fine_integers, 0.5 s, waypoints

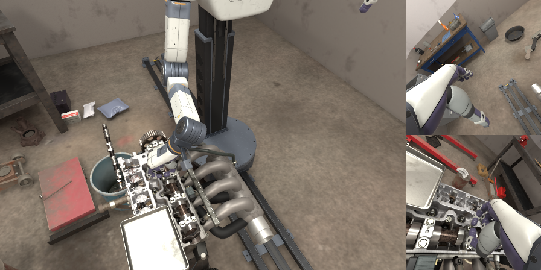R 427 -478 746, 1 0 -100, -36 -93 -1, 0, tips 17 35 106, 20 55 108, 6 45 63, -10 43 56, -22 41 52. L 624 -12 1259, 0 0 -100, -100 0 0, 96, tips 15 12 123, 21 -106 124, 4 -106 125, -13 -107 122, -28 -104 102. Base. Camera 921 -562 1474, -61 29 -74, 44 90 -1
42672,-47754,74584,-30851,5690,-83,0,1716,3492,10607,2022,5474,10771,644,4468,6294,-972,4279,5622,-2170,4138,5154,62414,-1210,125859,-22217,22206,-5,9600,1502,1198,12309,2111,-10564,12424,399,-10618,12530,-1256,-10691,12154,-2816,-10435,10223,0,0,0

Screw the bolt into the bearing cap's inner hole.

42874,-47461,74476,-28549,13143,51,0,1909,4242,10258,2066,4759,10349,643,4511,6357,-979,4296,5587,-2135,4140,5161,62494,-1288,125832,-22220,22213,5,9600,1502,1196,12309,2111,-10564,12424,399,-10618,12530,-1256,-10691,12154,-2816,-10435,10223,2,9,-2
